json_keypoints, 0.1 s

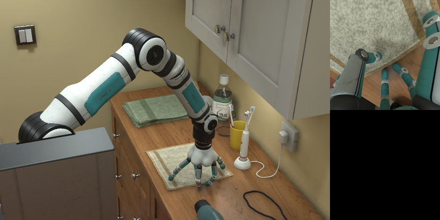R 250 -531 876, 1 0 -100, -100 -2 -1, 35, tips 0 -24 147, 103 -34 136, 15 21 147, -15 21 148, -104 -34 136. Camera -1036 70 1982, 82 -29 -50, -33 -94 1
{"arm": {"points": [249.0, -531.3, 996.5, 277.1, -530.6, 876.6, 222.4, -531.6, 876.3], "thumb": [0.0, -24.0, 146.9], "index": [103.0, -33.7, 135.9], "middle": [15.2, 20.9, 147.4], "ring": [-15.4, 21.2, 147.6], "little": [-103.6, -33.8, 136.0]}}

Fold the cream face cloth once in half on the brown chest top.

{"arm": {"points": [248.6, -530.6, 994.4, 264.4, -529.8, 874.4, 232.9, -530.4, 874.4], "thumb": [0.0, -8.4, 142.8], "index": [103.0, -33.8, 135.8], "middle": [7.6, 10.3, 142.1], "ring": [-7.9, 10.7, 142.4], "little": [-102.8, -33.6, 136.6]}}
